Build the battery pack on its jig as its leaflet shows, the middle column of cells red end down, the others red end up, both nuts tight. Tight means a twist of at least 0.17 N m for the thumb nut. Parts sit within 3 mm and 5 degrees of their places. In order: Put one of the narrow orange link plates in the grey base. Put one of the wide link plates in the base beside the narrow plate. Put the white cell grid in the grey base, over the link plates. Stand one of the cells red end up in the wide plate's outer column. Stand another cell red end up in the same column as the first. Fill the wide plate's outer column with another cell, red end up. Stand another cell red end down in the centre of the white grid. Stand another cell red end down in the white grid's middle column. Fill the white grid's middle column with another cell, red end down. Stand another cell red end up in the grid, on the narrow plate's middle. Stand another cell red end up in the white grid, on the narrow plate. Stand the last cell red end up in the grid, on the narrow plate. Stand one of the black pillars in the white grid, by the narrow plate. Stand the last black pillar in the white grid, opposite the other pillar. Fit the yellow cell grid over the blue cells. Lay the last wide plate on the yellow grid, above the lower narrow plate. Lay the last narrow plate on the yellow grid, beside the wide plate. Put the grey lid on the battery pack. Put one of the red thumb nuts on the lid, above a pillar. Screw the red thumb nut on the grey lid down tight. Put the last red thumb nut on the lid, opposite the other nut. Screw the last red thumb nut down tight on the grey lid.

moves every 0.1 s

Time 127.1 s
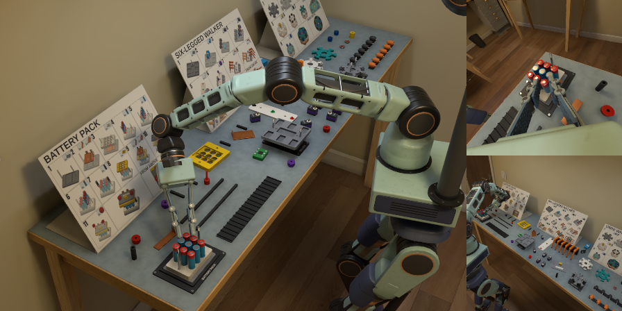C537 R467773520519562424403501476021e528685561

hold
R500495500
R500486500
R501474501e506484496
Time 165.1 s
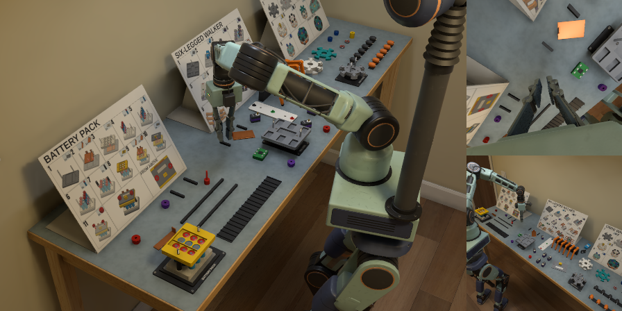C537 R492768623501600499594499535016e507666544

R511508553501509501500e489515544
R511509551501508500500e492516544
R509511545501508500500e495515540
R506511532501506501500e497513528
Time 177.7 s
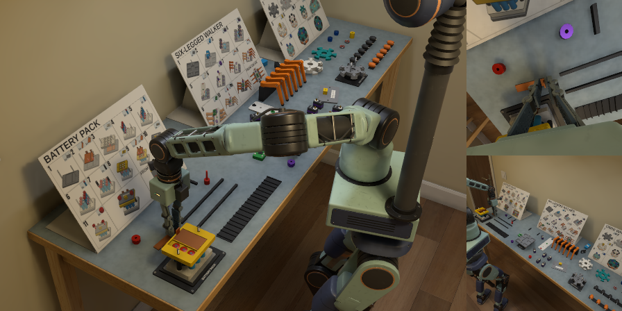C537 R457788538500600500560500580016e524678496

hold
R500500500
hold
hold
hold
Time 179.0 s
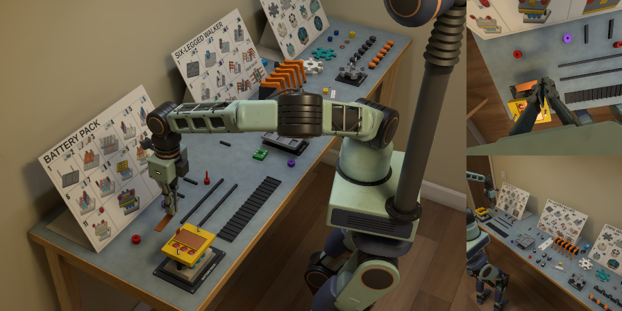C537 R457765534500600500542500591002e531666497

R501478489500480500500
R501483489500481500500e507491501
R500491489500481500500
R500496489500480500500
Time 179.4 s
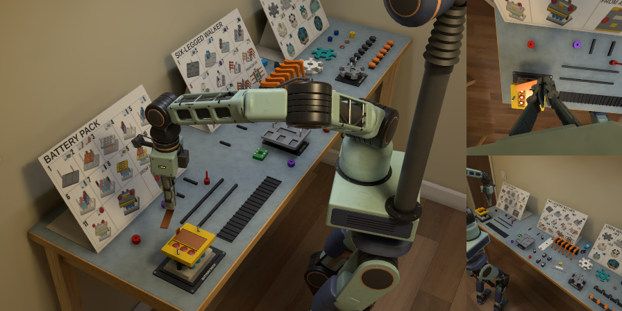C537 R457757529500600500513500599002e535661497

R500498488500480500500
R500498489500481500500
R500498488500481500500
R500498489500481500500e503497500
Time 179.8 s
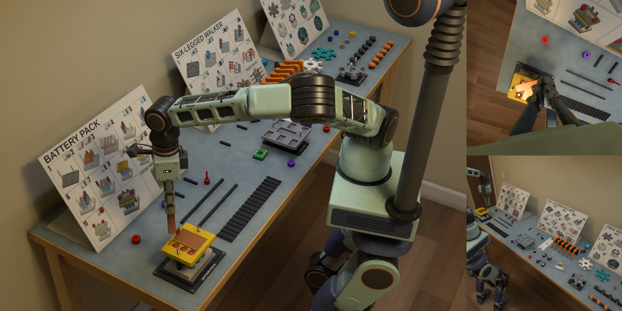C537 R457756524500600500484500599002e537658498

R501498488500481500500e503498499
R501499489500481500500e503497501
R500499489500481500500e502496502
R500499488500481500500e502496502
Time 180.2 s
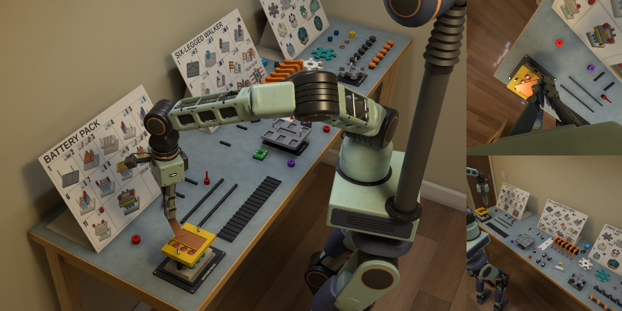C537 R458756519500600500455500590002e538657498

R500498488500481500500e502496502
R501498489500480500500e502496502
R501498489499481500500e502496502
R501499489499481500500
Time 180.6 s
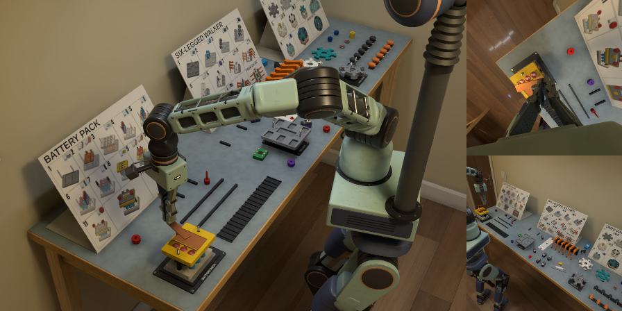C537 R458755514500600500431500573002e539655499

R500501489500482500500
R500505491500484500500
R500515493500488500500
R500523496500492500500
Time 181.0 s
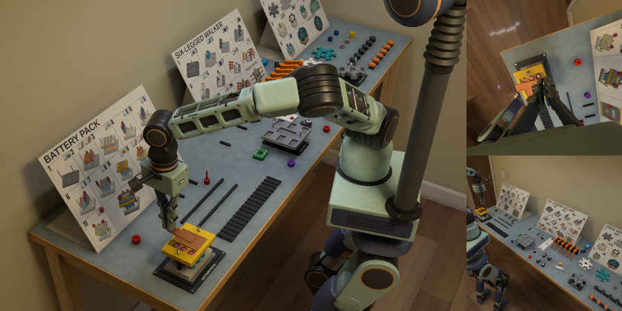C537 R458758510500600500416500554002e539655500

R500522498
R500516499e497508495
R500509500
hold
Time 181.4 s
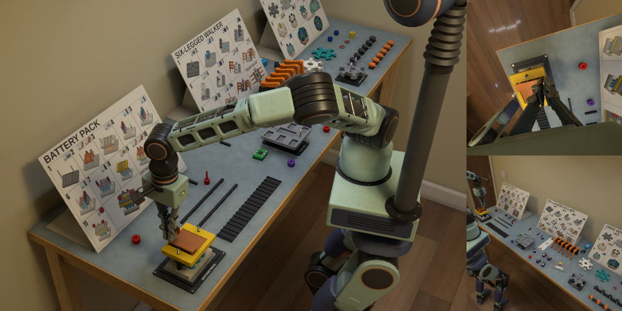C537 R458765509500600500414501552002e537658498

hold
hold
R500500500503500500500
R500500499506499499500
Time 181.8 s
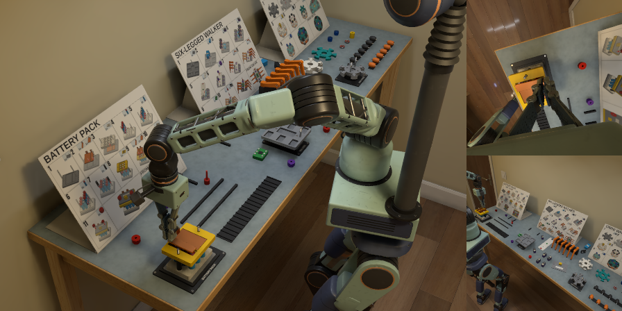C537 R458765509501600502414499552002e537659498

R499501498509499497500
R498502498511499496500
R499504499508500498500
R500504499
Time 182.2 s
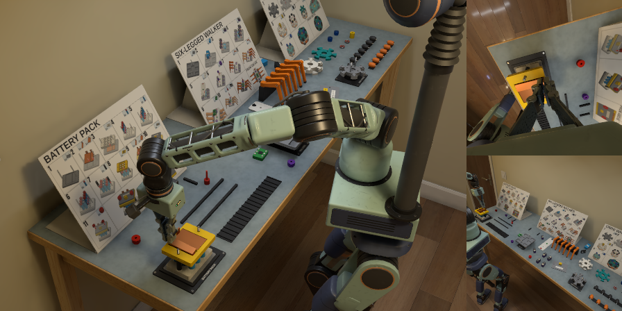C537 R458766509504599515414496551002e536665493

R501502499499500500500
R501502499497500500500
R501502501493500502500
R501502502490500503500
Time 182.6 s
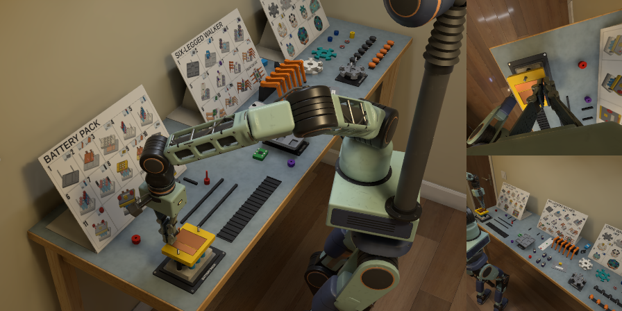C537 R458767509502600508414498551002e536663494

R501502502491500503500
R500502502494500502500
R500502501
R500501501499500500500
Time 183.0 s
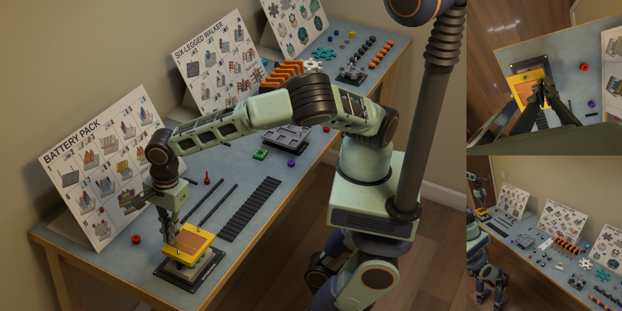C537 R458768509500600500414500551002e536659498

hold
hold
R500500500500500500510
R500500500500500500506
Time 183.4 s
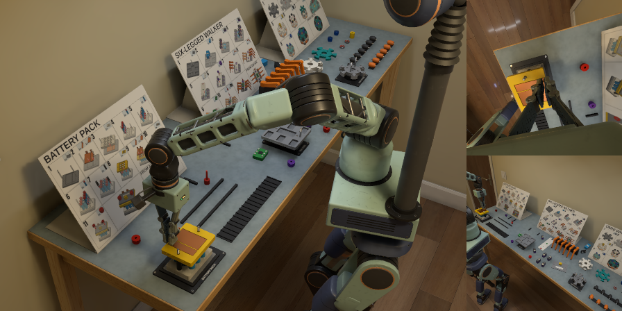C537 R458768509500600500414500551009e536659499

hold
hold
R500495500
R500486500e505497499
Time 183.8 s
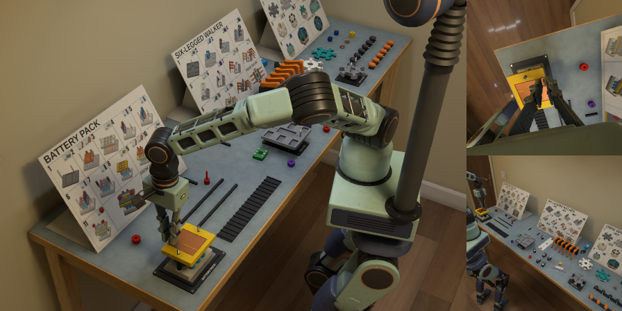C537 R458767510500600500414500551012e536658499

R501475502500501500500
R504466506500502500500
R510468516500506500518
R517480528500511499500e514483508
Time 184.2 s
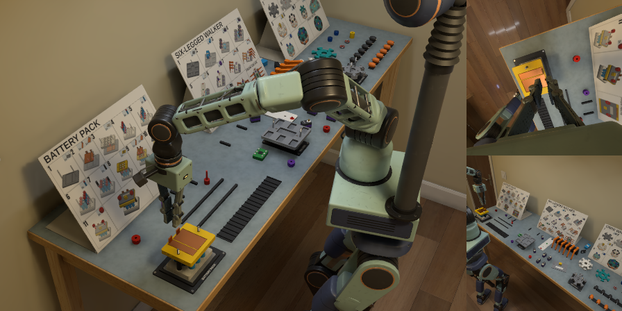C537 R461754514500600500418500557019e541652501

R523491537500515499500e513484508
R526498544500517500500e511485509
R529501548500518500500e509486510
R529503548500518499500e507488511
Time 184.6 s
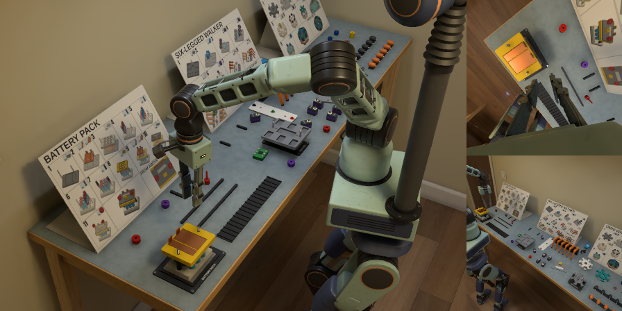C537 R473753534500600499435500576030e546645505

R529503547501519499500e505490511
R529503548501519499500e503491511
R529502548501518499500e501492512
R529502548500518499500e498493513
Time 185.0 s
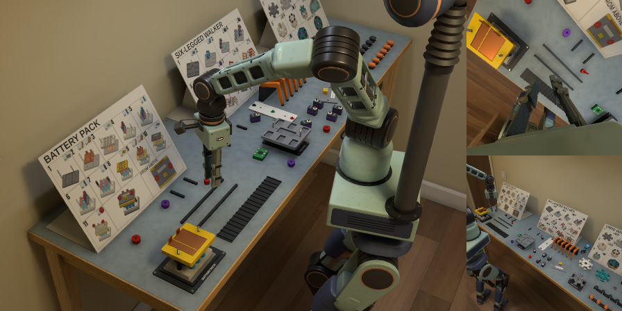C537 R485754555500600499458501591030e548640511

R529502548500519499500e496495512
R529502549501519500500e494496513
R529503548501518499500e492497514
R529503547501518499500e488498516
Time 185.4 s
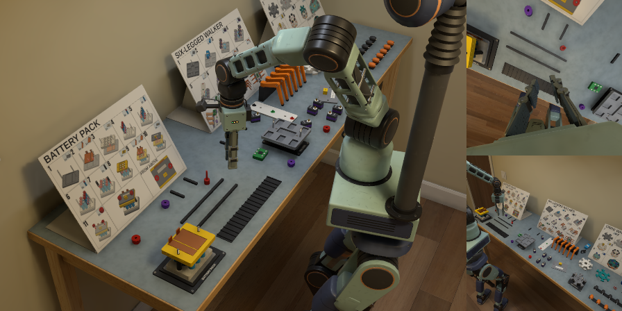C537 R498755576500600499486501599030e546638518

R529502549501519499500e486500518
R528502547501518500500e484501520
R528502548501518500500e482502522
R529502547501518499500e481503525
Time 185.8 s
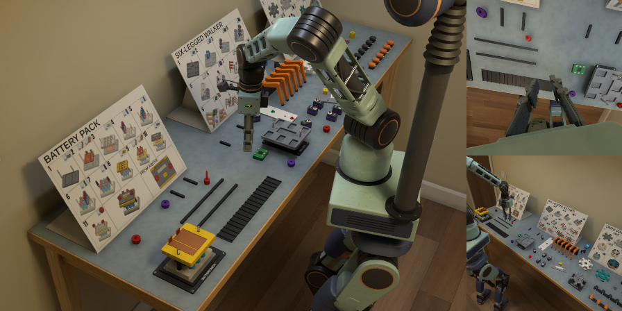C537 R511756597500600499514501599030e539638528

R529502548501519499500e480505529
R529502548501519500500e480507531
R529502549501519500500e480508534
R529502548501518499500e481509537
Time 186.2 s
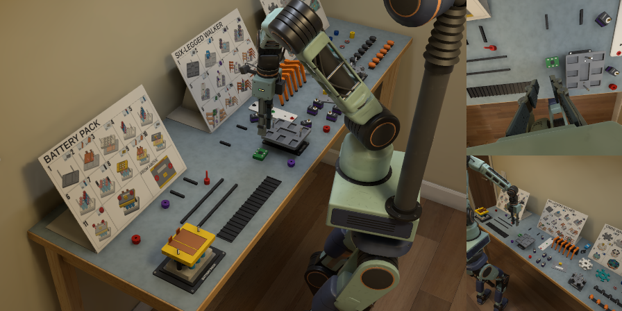C537 R523757618499600499541501591030e530640542

R529502548501518499500e482511540
R529502548501518500500e484513542
R529502548501518500500e487514543
R529502548501519500500e490516545
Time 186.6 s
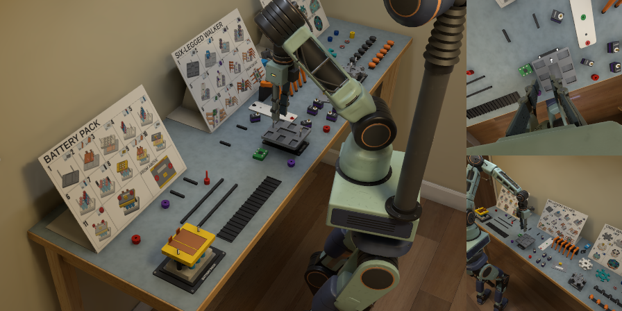C537 R536758639500600499565501576030e523645561

R528502547501519500500e492517545
R529502548501518500500e495518547
R529503548501518500500e499519548
R529504548501519500500e503521547
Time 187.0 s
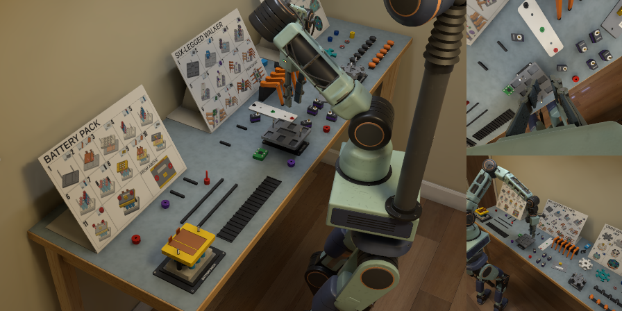C537 R548759660500600499583501555030e521653582

R528505547501518500500e506522546
R529506548501518500500e509524546
R529507547501518500500
R528509547501518500500
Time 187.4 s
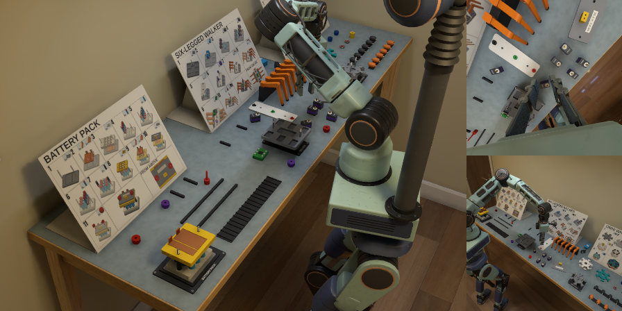C537 R561762681500600499595501530030e525664603

R528509547501518500500
R528510547501518500500e523529541
R528510547501518500500e526531539
R528511547501518500500e531530536
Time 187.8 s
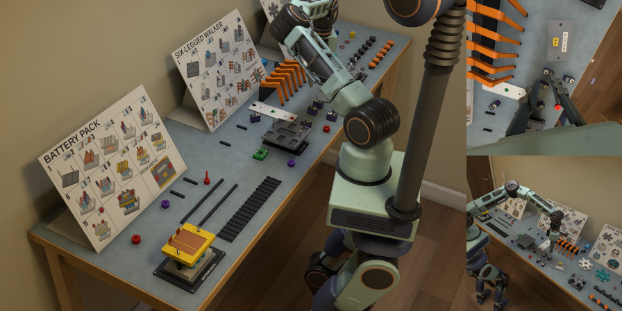C537 R573767701500600498600500503030e536677622

R527513545502518500500e535529534
R524515541502516500500e536529530
R519514533502512500500
R512511521501508500500
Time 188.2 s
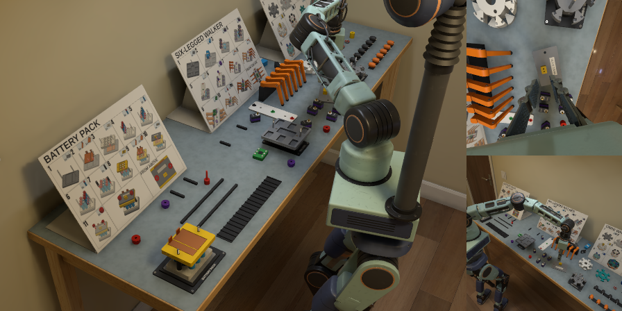C537 R583773717500600498598500481030e552690635

R505507511501504500500
hold
hold
hold
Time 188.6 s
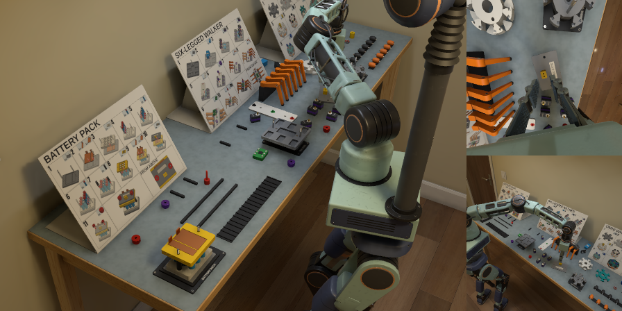C537 R584774719500600499598500479030e555692637

R500500501501500500500
hold
R500503501
R500506502
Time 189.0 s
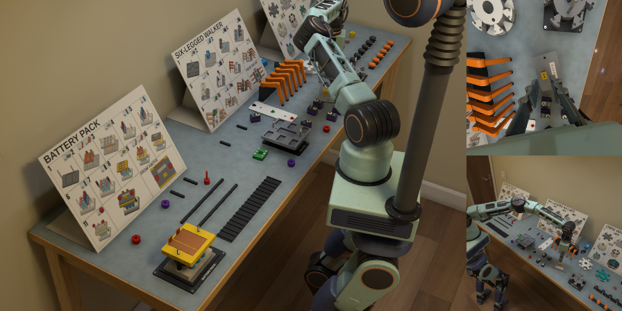C537 R584775719500600500598500479030e555692637

R501513503
R501520503
R501524502
R500522501
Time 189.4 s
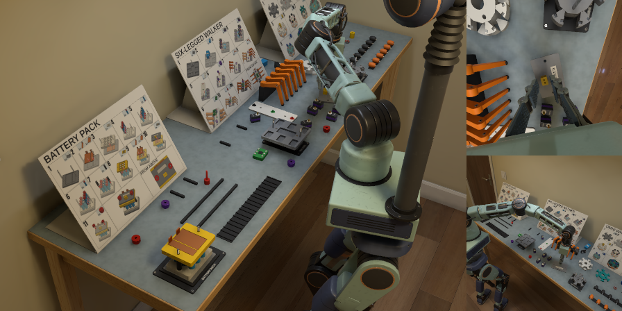C537 R584784720500600500598500479030e557696638

R500516500
R500509500
R500503500
hold
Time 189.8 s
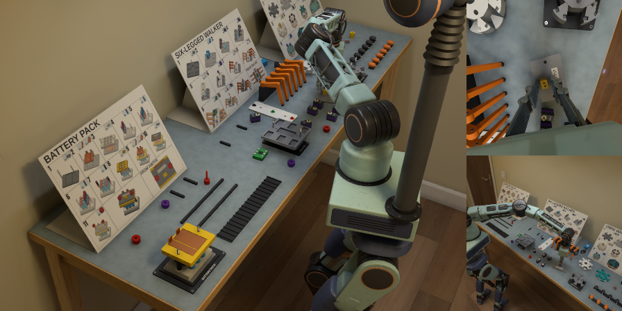C537 R584787720500600500598500479030e557699639

hold
R500500500500500500470
hold
hold
hold
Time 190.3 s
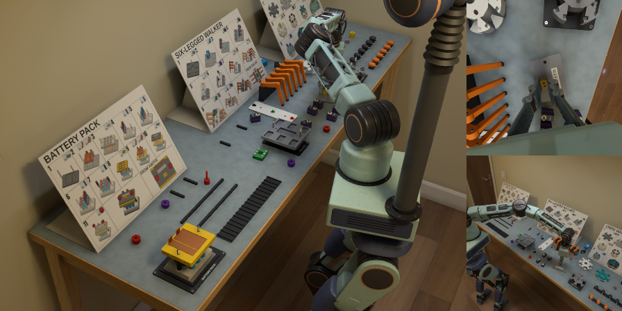C537 R584787720500600500598500479016e557699639

hold
hold
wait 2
R500492500
R500482500e498493498
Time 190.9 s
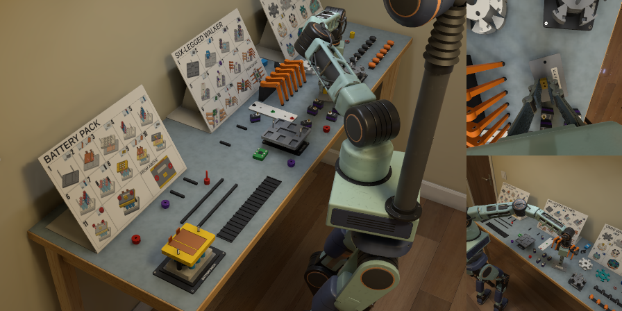C537 R584785720500600500598500479016e557698639

R500466500e498487497
R499455499
R497452495500498500500
R494458488500495500500
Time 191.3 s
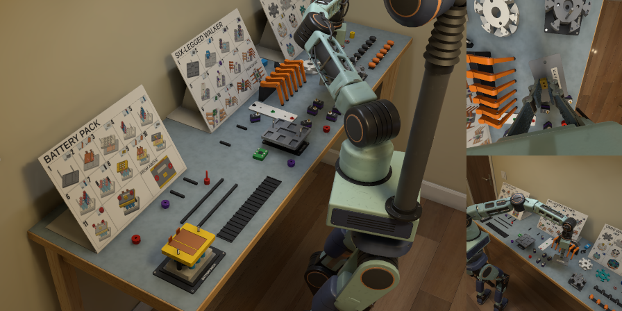C537 R583766718500600501598500481016e555689636

R487470476500491500500
R481483464499487500500e465473474
R476491456499483500500e460474468
R475496452499482499500e462474464
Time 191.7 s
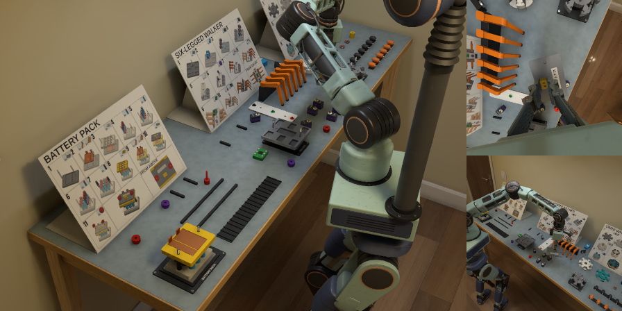C537 R575759702499600501600501503016e542676625

R474498450499481499500e467474461
R474498450498481499500e472475460
R474498450498481499500e476475458
R474498450499481500500e480476457
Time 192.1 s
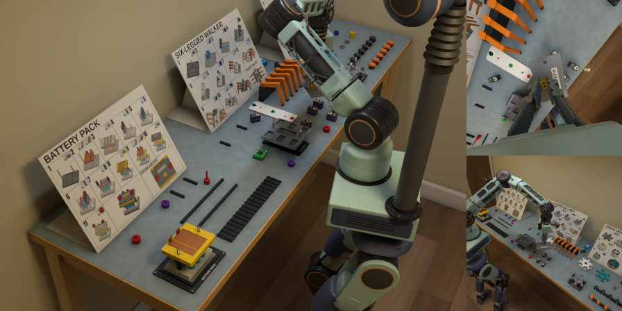C537 R564758681500600501595500531016e529664607

R473498450499481500500e484477455
R474498451499481499500e488477455
R474498451499481499500e491477453
R474498451499482500500e496479454
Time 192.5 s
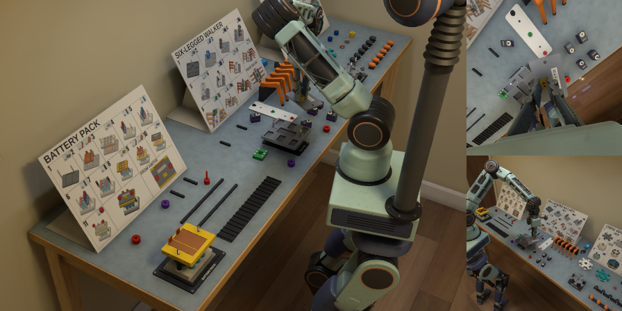C537 R552757659500600501583500556016e523654586

R473499450499481500500e500480452
R473499450499481499500e503481452
R473499450499481500500e506482453
R474499450499481500500e510483453
